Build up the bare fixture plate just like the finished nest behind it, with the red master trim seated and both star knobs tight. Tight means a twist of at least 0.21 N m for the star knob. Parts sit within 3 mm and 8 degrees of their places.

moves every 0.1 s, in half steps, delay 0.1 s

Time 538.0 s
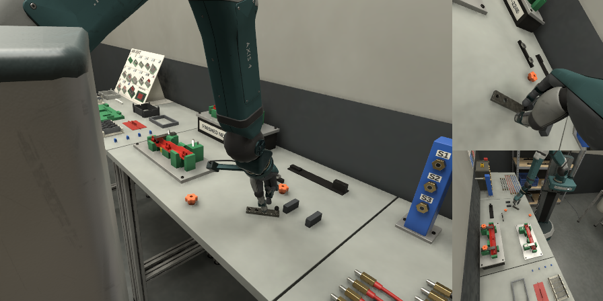C524 R526601403520598494543497590009t515530625i515563625m507543575e485469352

R517498513490472478500t500495500i500505500
R514500513491474480500i500504500
R509510508493480483500
R505520501496486489500
R502522499496492493500
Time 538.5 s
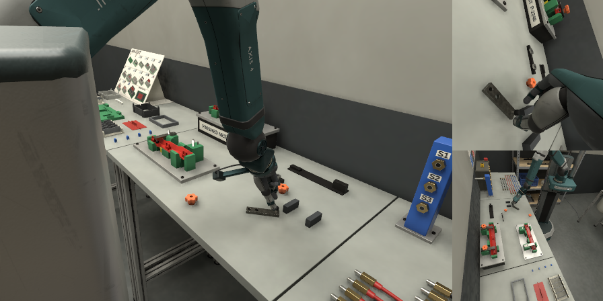C524 R530603405538592492521499598017t515524625i515569625m507543575e486472354

R501518502497494495500
R499514503498496497500
R498510501499496498500
R500504500499498498500
R500502500
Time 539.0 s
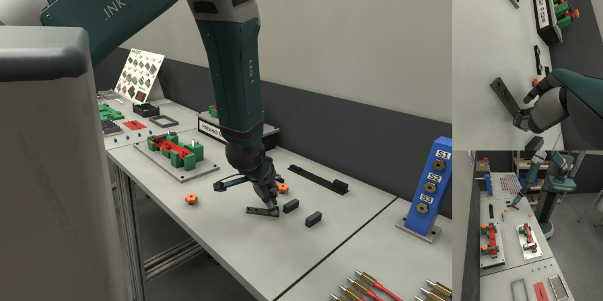C524 R530606405541591492518500598017t515524625i515569625m507543575e487475356

hold
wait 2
R499502498
R499504498
R499506498
R499506498
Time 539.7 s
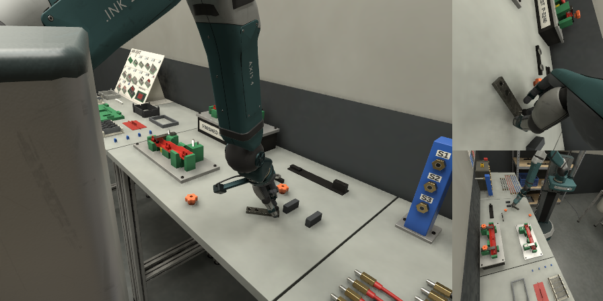C524 R530607405542591492518500598017t515524625i515569625m507543575e487475356

R499506498
R499504498
R500504500
R500504500
hold
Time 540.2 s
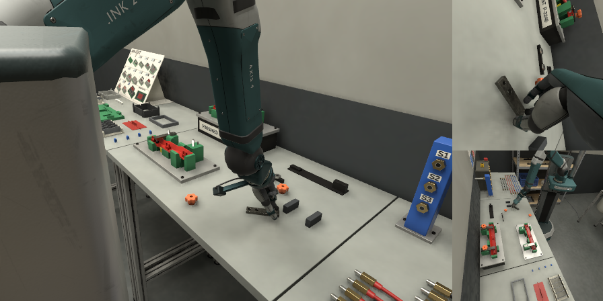C524 R530608405541591492518500598017t515524625i515569625m507543575e488476357

R500502500
R502502499
hold
R500502500
hold
R498504501
Rt501500499
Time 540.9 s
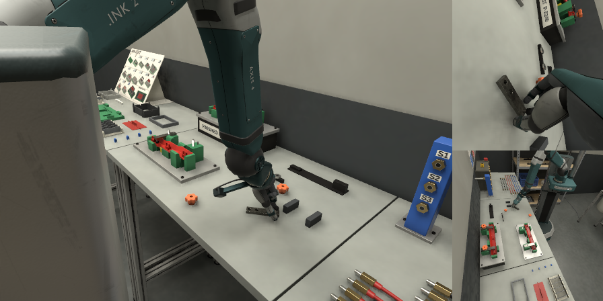C524 R530609405542591492518500598017t514524625i515569625m507543575e488477357

R500500500i500501500
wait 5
Rt500503500i500497500
Rm500500499
R498500501t501506499i501493499m500500497
Rt500506499i501493498
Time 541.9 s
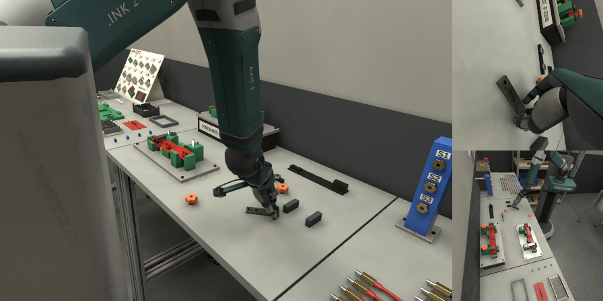C524 R530609405541591492518500598011t516528623i516565625m507543573e488477357

Rt500506499i501493498m500500497
Ri500496499m500500497
Rt500502500i500499500m500500497
Rt500503500i500498500m500500497
Ri500497500m500500497
Rt500504499m500500497
Rt500505499i500495499m500500497
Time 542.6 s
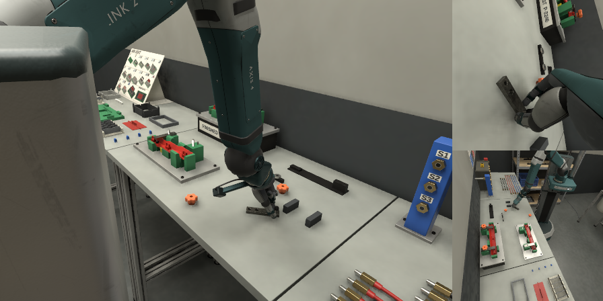C524 R530609405541591492518500598007t516531624i516562624m507544567e488476357

Rm500500497
Ri501495499m500501498
Rt501506499i501495499m500501498
hold
Ri501494499
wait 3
R500498500
R500496500
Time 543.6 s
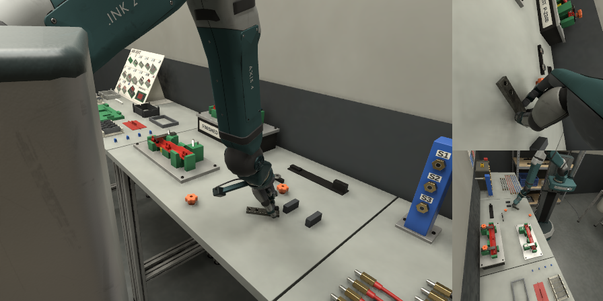C524 R530608405542591492517500598006t516532624i516561625m507545563e488476357

R498494501
R498494501
R498492501t500503499i500497499m500500501
R497488502501500502500t500501500i500499500
R496484500t500501500
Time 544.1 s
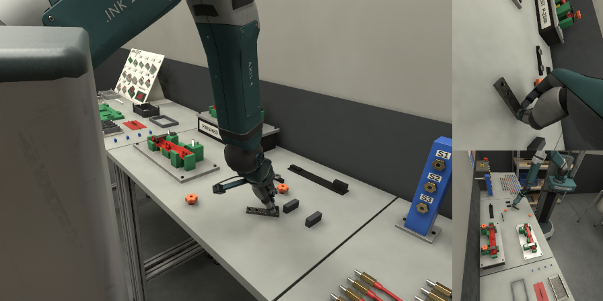C524 R529606405541591493518500598000t516537623i517556624m507545564e487474356

R502504499500500500500i500499500
Rt500502500
Ri500498500
R500498500
hold
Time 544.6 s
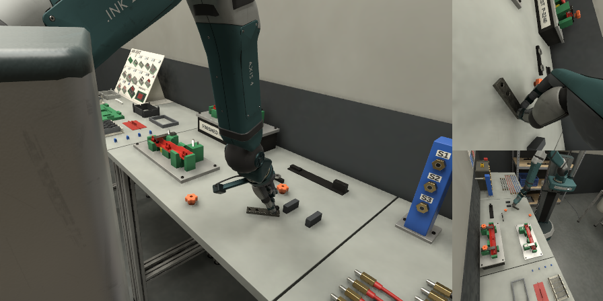C524 R530607405541591492518500598000t516539623i517554624m507545564e487475356

hold
R498498501t499497500i499503500m500500502
R496492500t499491501i499509501m499499507
R492484502500498500500t499489502i499512502m499499505
R490478503i499509501m500500503
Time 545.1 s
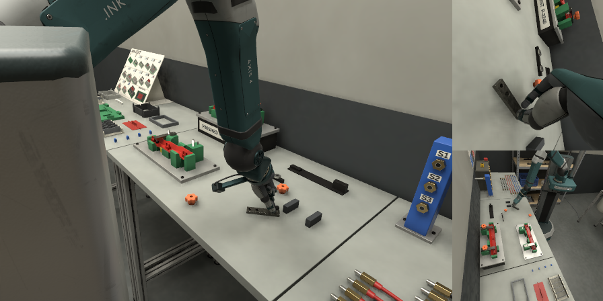C524 R529604406541591493517500599008t515531624i516563625m506544570e486473356

R487474505500496500500t500495501m500500502
R484474505m500500502
R488476503500498500500m500500502
R492482502m500500502
R497490502m500500502
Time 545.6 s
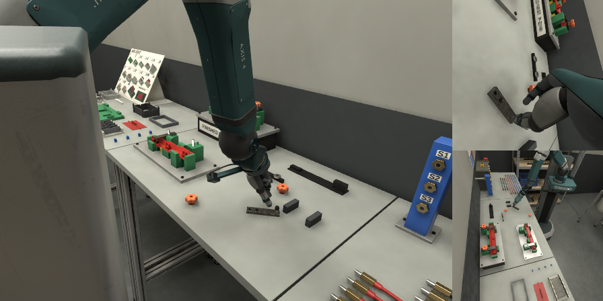C524 R526599406541591494515500599012t515528625i515566625m506544572e482469354

R498496501m500500502
Rm500500502
hold
Ri500501500
Rt500494501i499508502
Rt500481502i499520502
Rt500469500i500532499
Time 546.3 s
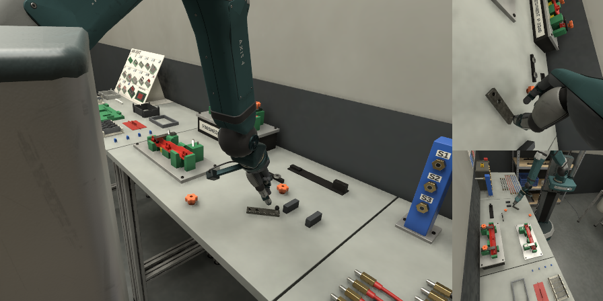C524 R526599407541591494515500599023t515521626i515575627m506544574e482468353

Rt501470498i501530496
Rt500477496i501520496
hold
hold
Rt500498500
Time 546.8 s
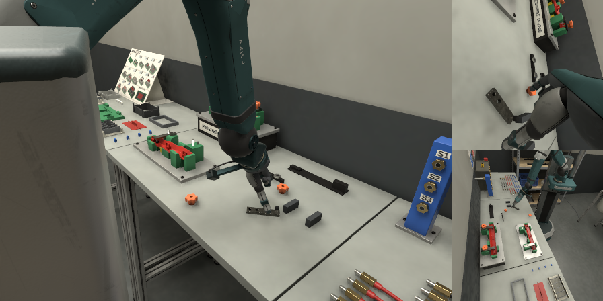C524 R526599407541591494515500599071t515488623i515606623m506544574e482468353

hold
hold
hold
R502500499t500511501i500488502
Rt500511501i500481497
Rt500513500i500483495
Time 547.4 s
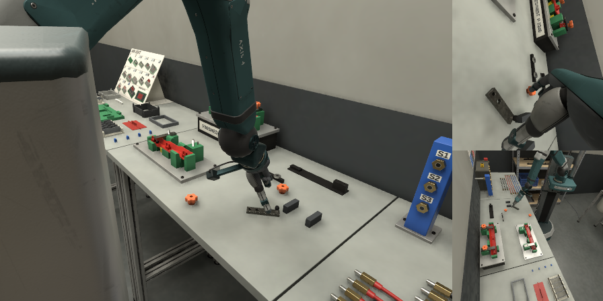C524 R526599406541591494515500599057t515496624i515594625m506544574e482468353

Rt500510496i500485484
Rt500511490i501489486
Rt500513484i501490490
Rt500510486i501491497
Rt501511491i500496499
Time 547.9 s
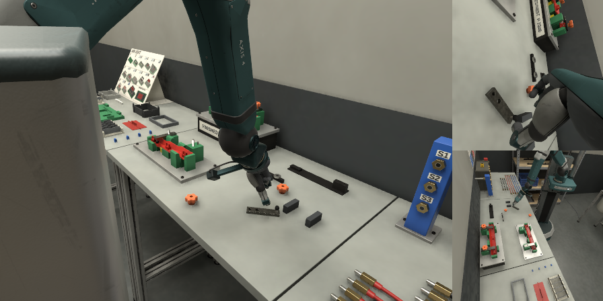C524 R526599406541591494515500599027t516516608i517572608m506544574e482468353

Rt501507498i500499500
Rt500502499i500496499m500500499
Rt500502499i500497500m499500500
Rt500502499m499500500
Rt501503499m500500501
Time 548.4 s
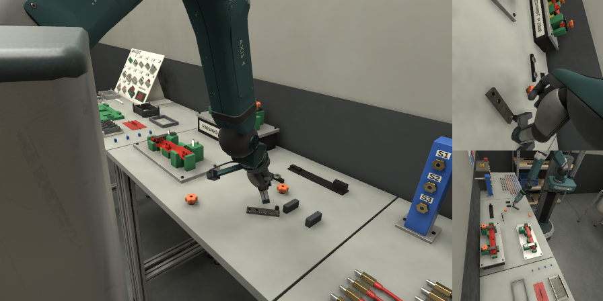C524 R526599406541591494515500599018t516523606i517569608m506543574e482468353

Rt501500500
R505504497t500502500i500497499m501500498
R511510496499500498500t499500500i500499500m500500499
R519518493500500496500t500503499i500497499m500500498
R524522493t501501500i500502500m500500501
R525526495500502496500t501501500
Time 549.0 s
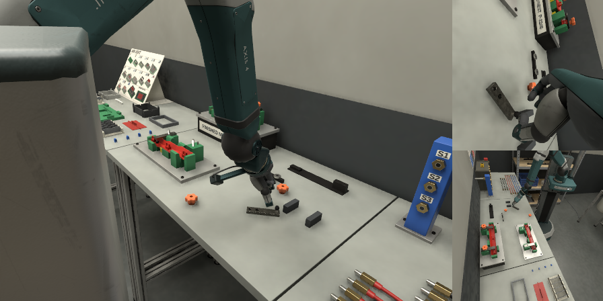C524 R530602405543590493516500599016t517525606i517568607m506543573e485471354

R520530495
R514530496
R507526500
R503520501
R501512502
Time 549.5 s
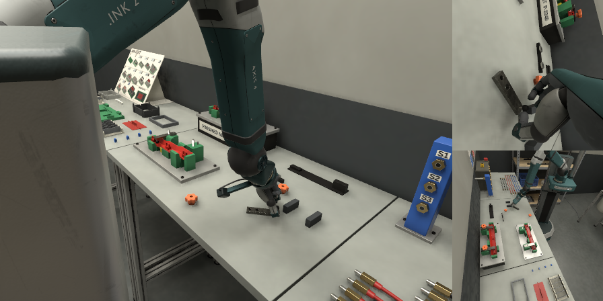C524 R533609405544589493516500599016t517525606i517569607m506543574e489477357

R500506500
hold
hold
hold
R498504501
R498508501
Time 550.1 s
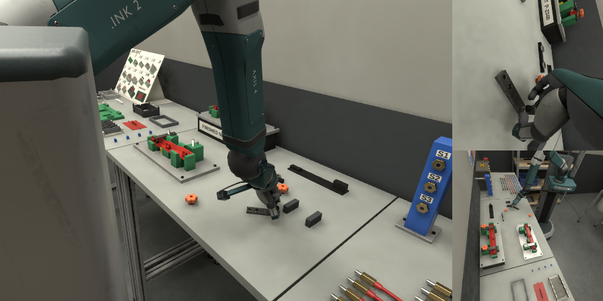C524 R533610405544589493516500599016t517525606i517569607m506543574e489478357

R500508500
R499508498
R501508497
R501508497
R500504496500506504500
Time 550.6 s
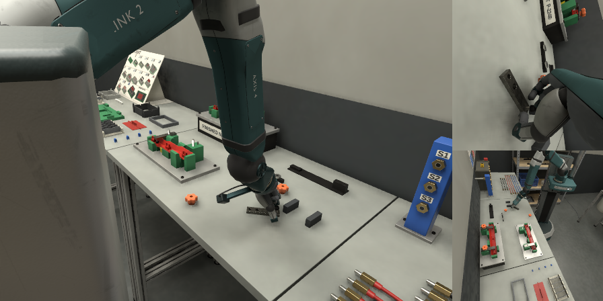C524 R533612405544589493516500599016t517525606i517569607m506543574e490480358

R497502490502510511500
R496502489503514512500
R496502489503514512500
R497502490503514512500
R497504488503514512500
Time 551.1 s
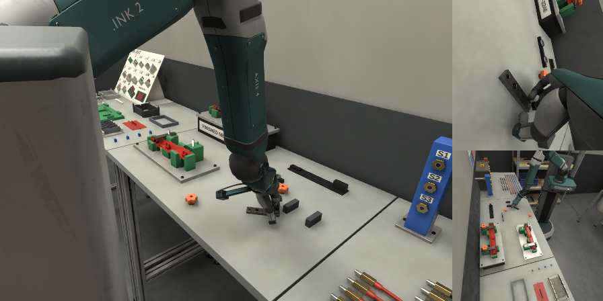C524 R532612402534593490527500596017t517525606i517570607m506544574e490478356

R501500502500496496500m500500501
R501500506498490492500i500499501
hold
Rm499500501
hold
Ri500500499
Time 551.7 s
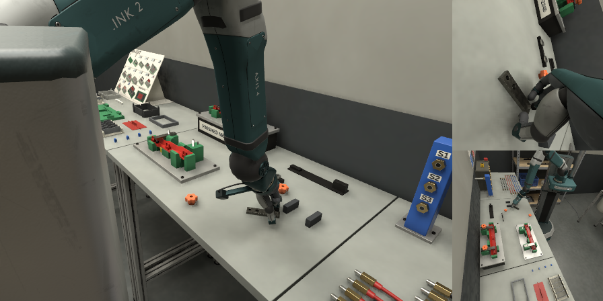C524 R532612403536593491525500597016t517525606i517569608m506543574e490478357

Rm500500501
R500498500501502502500
R499496503
R496496505
R492496507
R488498507500498500500m500500499
